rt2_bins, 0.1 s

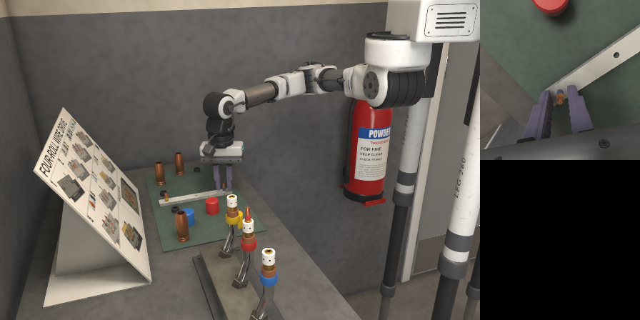R 637 -86 27, -1 0 -100, 100 -5 -1, 20. Base. Camera 534 868 494, 5 -92 -38, -100 -5 -3

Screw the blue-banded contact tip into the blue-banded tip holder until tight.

0 128 128 128 128 128 128 208 128 128 128
